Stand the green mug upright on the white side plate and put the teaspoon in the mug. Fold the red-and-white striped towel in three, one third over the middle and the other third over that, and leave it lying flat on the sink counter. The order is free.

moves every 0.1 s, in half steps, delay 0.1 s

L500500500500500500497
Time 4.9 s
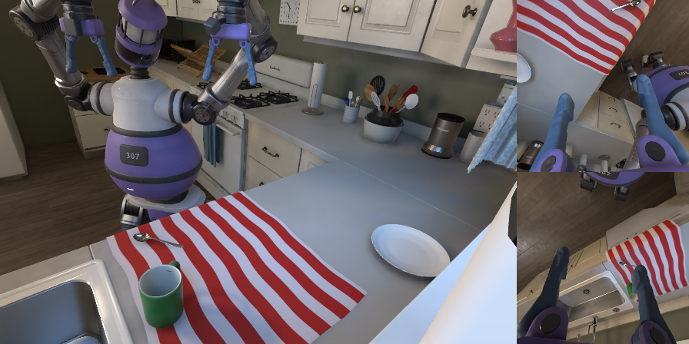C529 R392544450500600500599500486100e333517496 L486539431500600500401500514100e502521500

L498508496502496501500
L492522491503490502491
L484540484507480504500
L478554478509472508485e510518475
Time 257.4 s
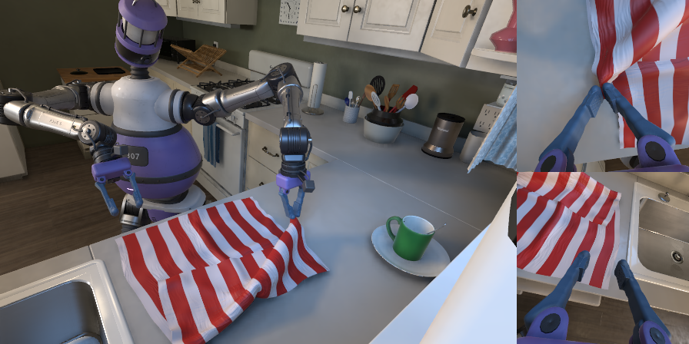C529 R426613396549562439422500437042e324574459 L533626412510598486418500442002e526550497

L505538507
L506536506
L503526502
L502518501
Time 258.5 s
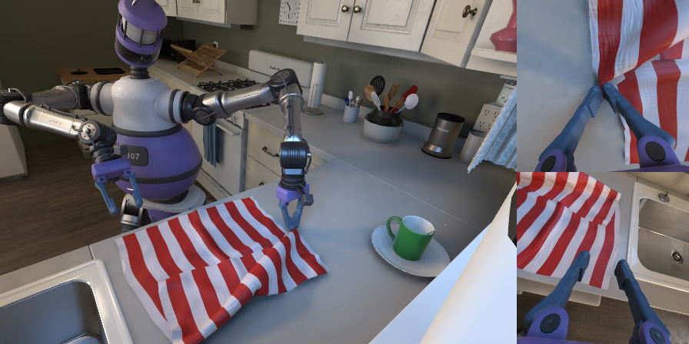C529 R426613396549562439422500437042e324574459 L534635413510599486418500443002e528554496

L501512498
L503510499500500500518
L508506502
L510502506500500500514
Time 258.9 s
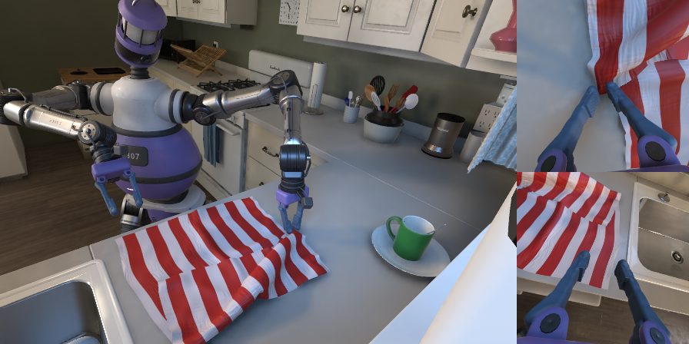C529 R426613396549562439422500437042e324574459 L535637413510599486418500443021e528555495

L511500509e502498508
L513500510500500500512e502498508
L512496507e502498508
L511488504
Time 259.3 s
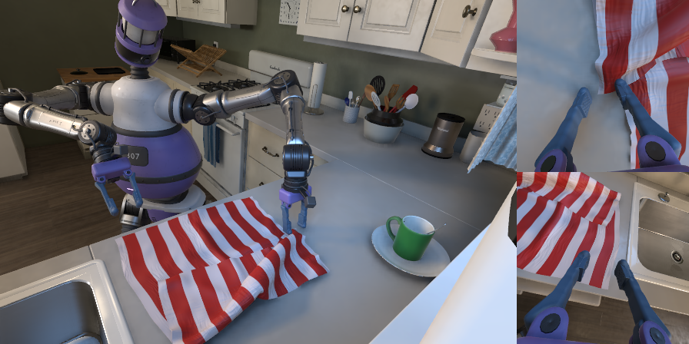C529 R426613396549562439422500437042e324574459 L538637414510599486418500443046e529555497

L509464496
L508444486498502499494
L506438457497504498500
L505444431493504496487
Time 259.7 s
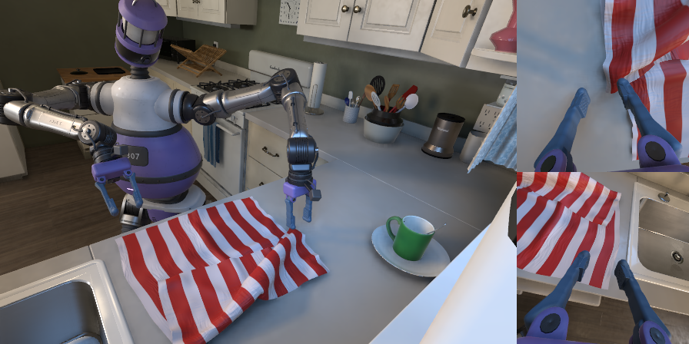C529 R426613396549562439422500437042e324574459 L539628412510598485418500443044e527553496

L504448412492506493500
L505452408492508493497e456488428
L503462423491506495500e461492440
L502474445493504496500
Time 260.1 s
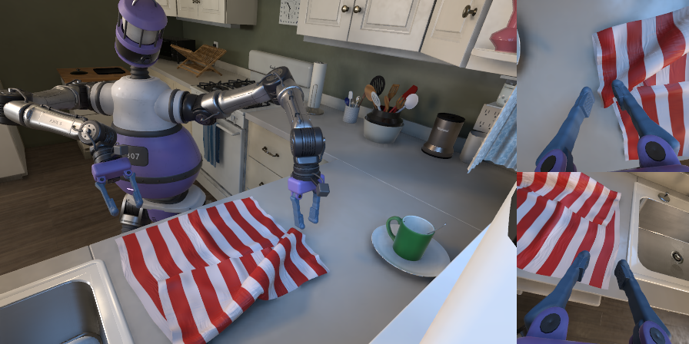C529 R426613396549562439422500437042e325574459 L540617394513597479415500447030e519551482

L502486473
L501496491
hold
hold
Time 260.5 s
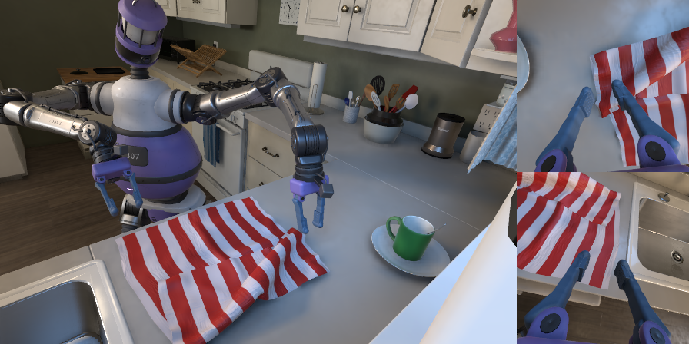C529 R426613396549562439422500437042e324574459 L541615388514596477414500448030e517551479

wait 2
L502500501
hold
L502500501
hold
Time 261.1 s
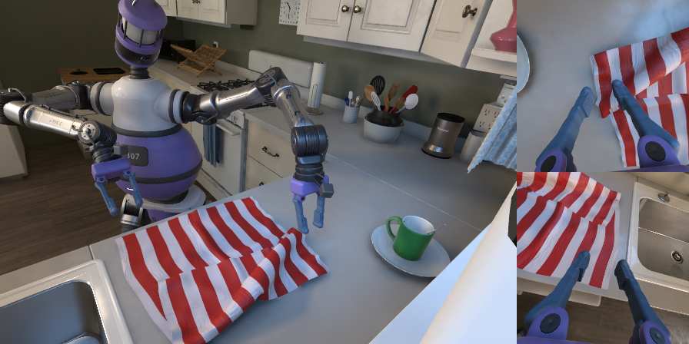C529 R426613396549562439422500437042e324574459 L541615388514596477414500448030e517551479

hold
hold
L496510491495502497503
L494520478490502494508
L492532465484502491500
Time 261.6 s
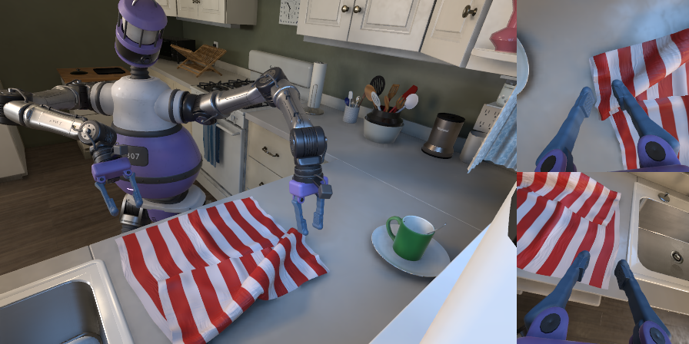C529 R426613396549562439422500437042e324574459 L540618385517594472414500449038e517551479

L488542456481504489506
L489546452478504490500
L489546455478502490500
L492544465484502491500
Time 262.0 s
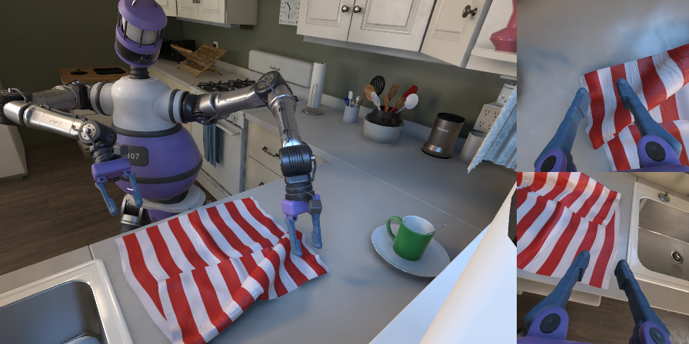C529 R426613396549562439422500437042e324574459 L538628375524588458413500451044e515554475

L495540476490502494500
L498536487
L502532497
L510522499
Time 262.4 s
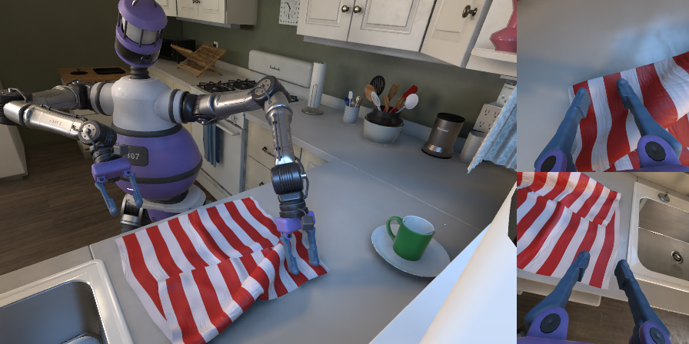C529 R426613396549562439422500437042e324574459 L537635373525586455412500452044e514557471

L516512496
L520506493
L523502492
L525502493
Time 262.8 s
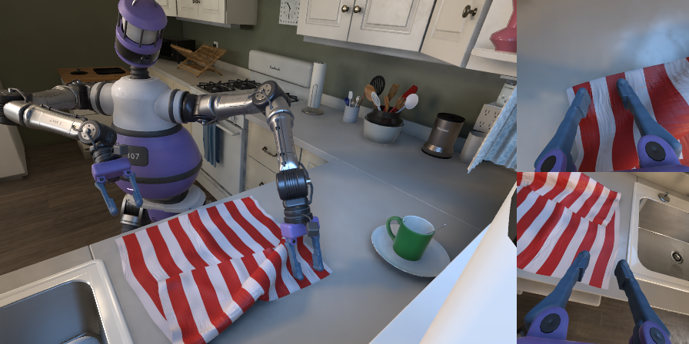C529 R426613396549562439422500437042e324574459 L542636372525586455412500452044e515560470

L526502494
L526502494
L525500493
L521492496
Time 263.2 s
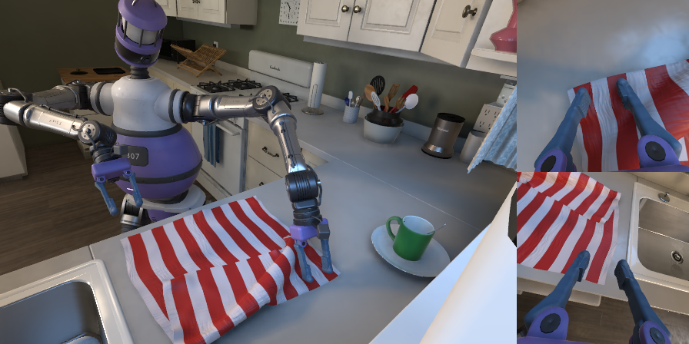C529 R426613396549562439422500437042e324574459 L547636370525586455412500452044e515564469

L514482499
L503464506500500500500
L494448515503498502500
L479442536512496507500e502456524
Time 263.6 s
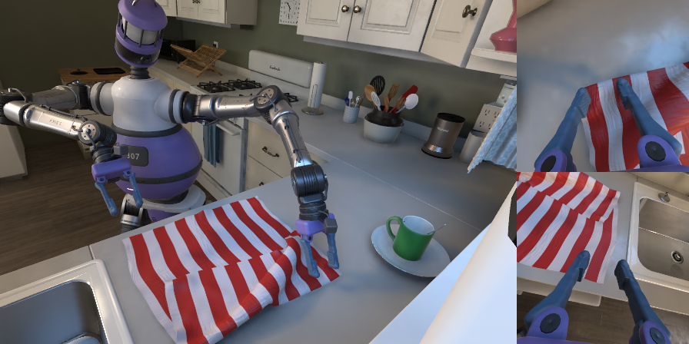C529 R426613396549562439422500437042e324574459 L548629372524586456413500451044e516561472

L464442558521494512500
L455442569526494515500
L454444571526494515500
L462456557522494513500
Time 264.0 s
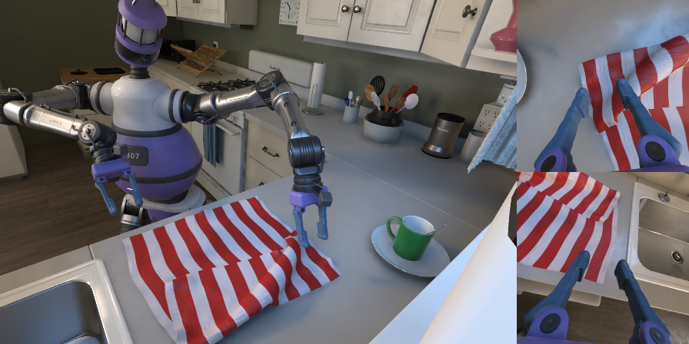C529 R426613396549562439422500437042e324574459 L540616386517594472415500448044e518551479

L474470541517496510500
L486484520510498506500
hold
hold
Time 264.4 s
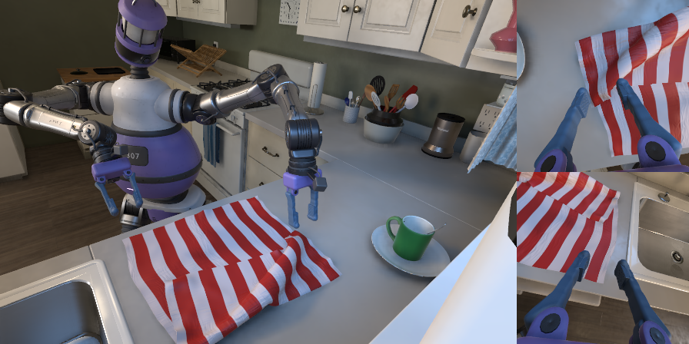C529 R426613396549562439422500437042e324574459 L536612391513597480416500446044e517549481

hold
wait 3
L498500499
hold
hold
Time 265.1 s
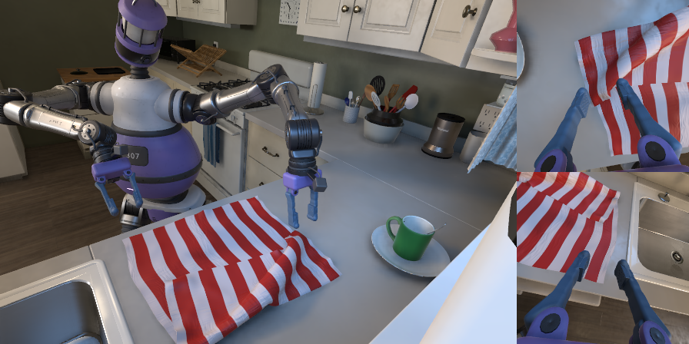C529 R426613396549562439422500437042e324574459 L536612391513597480416500446044e517549481

hold
R501522503493500496503 L482502494498508499500
R503548506487500490500 L465502489497516498500
R504570509483500486500 L445502480496526500500
R506582513481500485500 L429502475496534500500
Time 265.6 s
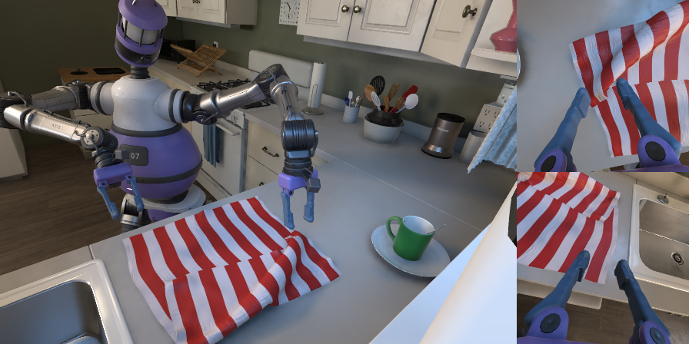C529 R426620396552556435422500437045e322582458 L531612389512597477412500453044e517548481

R506572510487500490500 L423504474494536499500
R503550502 L423504474494536499500
R503532499 L422504475493536500500
R501524498 L423504474493536500500
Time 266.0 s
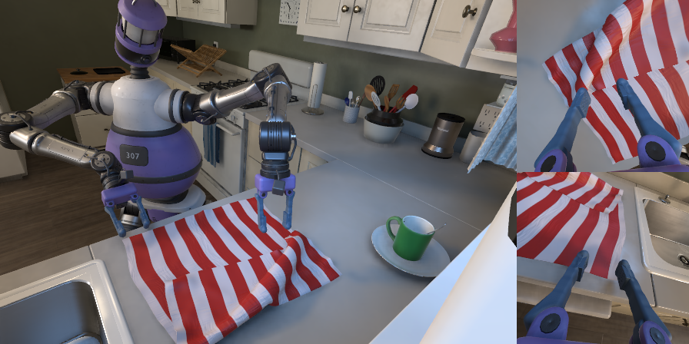C529 R428634398555548432422500437045e322594458 L514613383505595471402499479044e515548478

L423504474493538500500
L423504474493538500500
L423508474493536500500e480500479
L424510472493536500500
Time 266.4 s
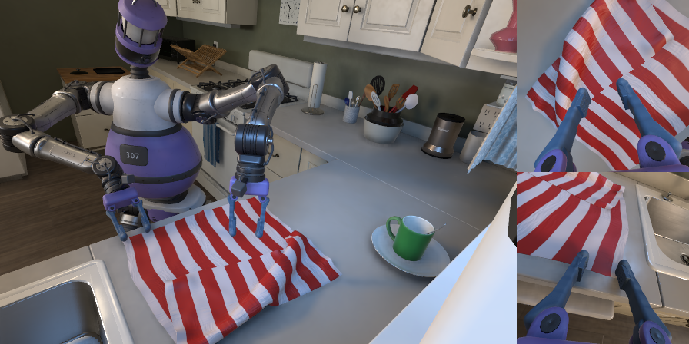C529 R428636398555547431422500437045e322595459 L494614377495593465401499511044e511548473

L427514470492536502500
R500506500 L430520469491536504500
L433524468491536504500
L433526468490536506500
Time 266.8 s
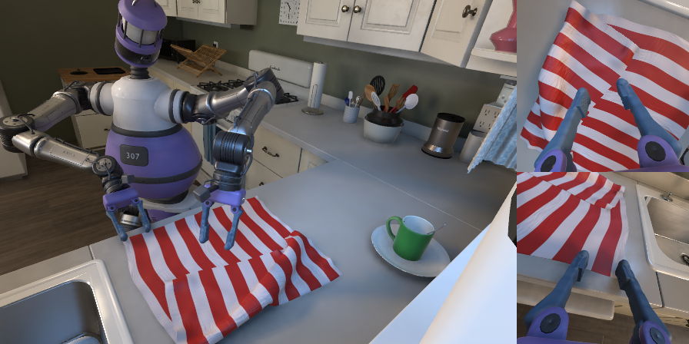C529 R428636398555547431422500437045e322595459 L480618371485591462406499535044e507552467

L434528466490536506500
L437530468490534506500
L448524474491526504500
L464516482494518503500
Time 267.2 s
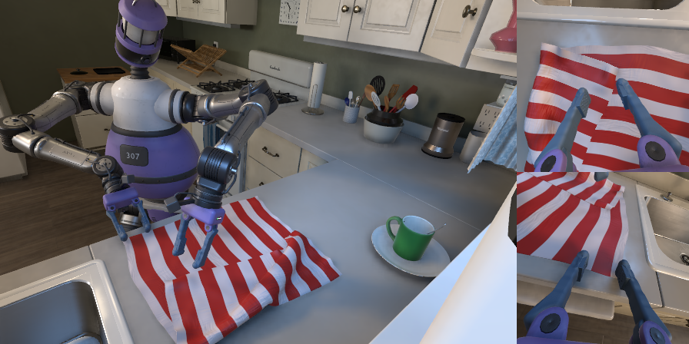C529 R428636398555547431422500437045e322595459 L465624363471588461420500559044e503559460

L483508490496510502500
L495504497
hold
hold
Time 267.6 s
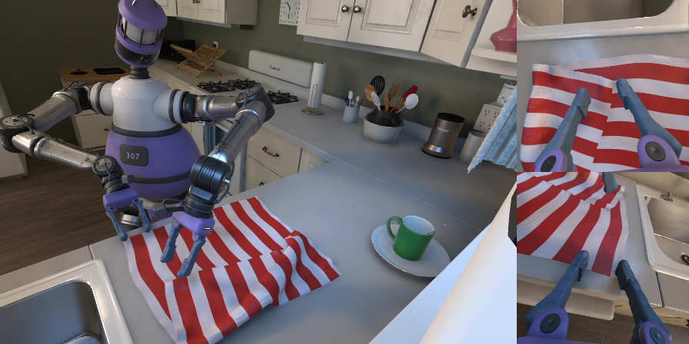C529 R428636398555547431422500437045e322595459 L462625362468587461422500563044e502561458

hold
hold
hold
L503500499
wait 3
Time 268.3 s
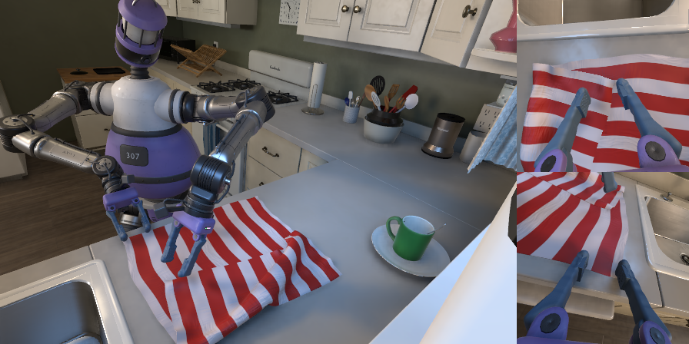C529 R428636398555547431422500437045e322595459 L463625362468587461422500563044e503561459

L499514497
L499528495
L499540495
L500544496
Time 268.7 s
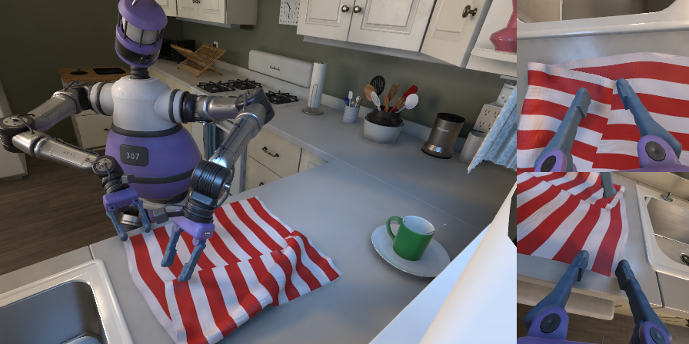C529 R428636398555547431422500437045e322595459 L463632361469587461422500563044e502563457

L499538497e493510492
L500524500e493498496
L500510500
hold
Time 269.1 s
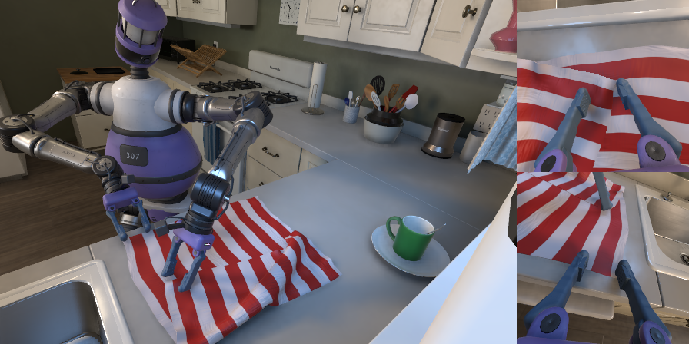C529 R428636398555547431422500437045e322595459 L462636361468587461422500563044e501564456

L501502498
L501502498500500500495
hold
hold
hold
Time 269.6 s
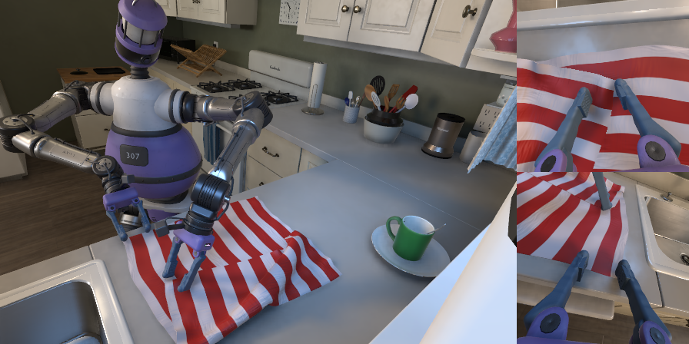C529 R428636398555547431422500437045e322595459 L463636361468587461422500563039e501565456

L500500500500500500489
hold
hold
L501502498
L501502498500500500489
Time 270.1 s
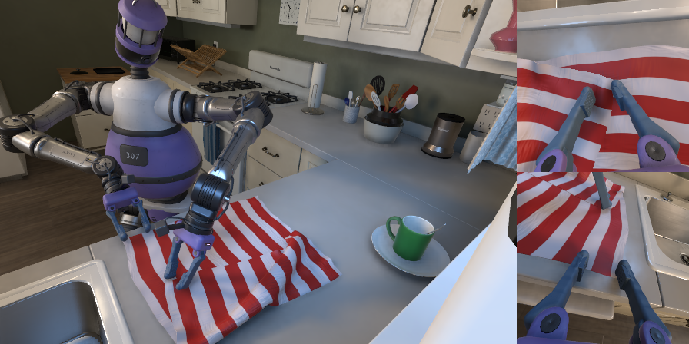C529 R428636398555547431422500437045e322595459 L463636361468587461422500563028e501565456

hold
L498502499
hold
L500502500500500500491
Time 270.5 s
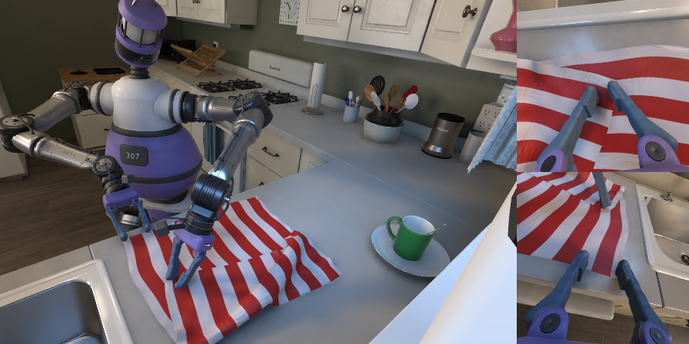C529 R428636398555547431422500437045e322595459 L462636361468587461422500563017e501565456

hold
L501502498
hold
L498502499500500500493
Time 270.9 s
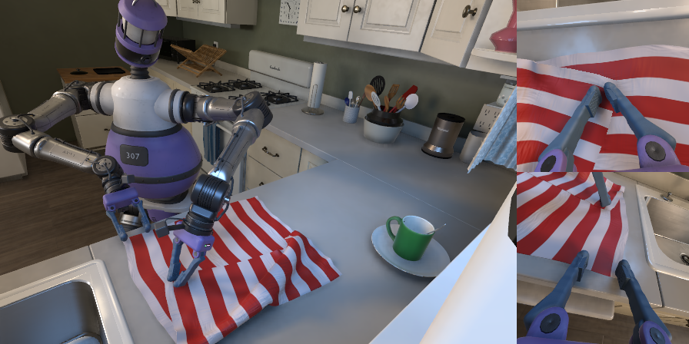C529 R428636398555547431422500437045e322595459 L463637361468587461422500563007e501565456

hold
hold
hold
L499494497
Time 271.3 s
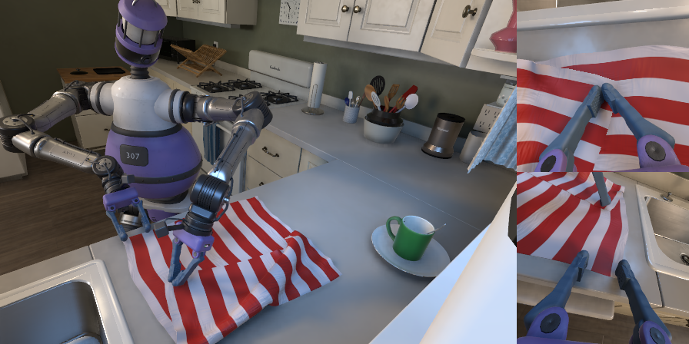C529 R428636398555547431422500437045e322595459 L462637361469586461422500563000e501565456

L496484495
L492478493
L492478493
L496484495
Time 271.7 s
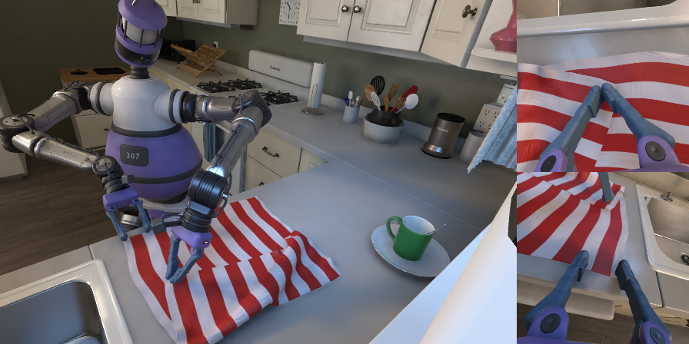C529 R428636398555547431422500437045e322595459 L461632360469586461422500563000e500563456

L498492496
hold
hold
hold
L515486506503492499500
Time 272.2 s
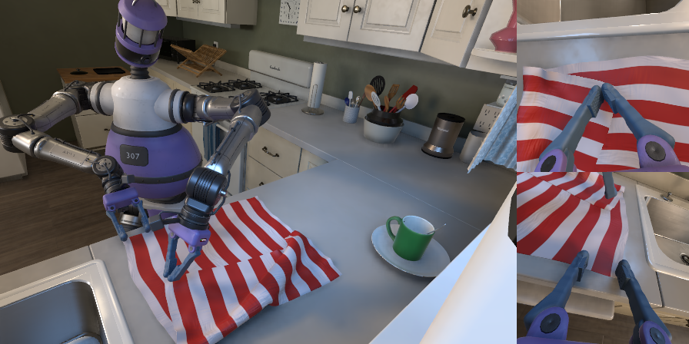C529 R428636398555547431422500437045e322595459 L461631359469586461422500563000e499563455

L532470512504484498500
L551452520506476497500e513454529
L567446525507468495500
L580452526507464495500
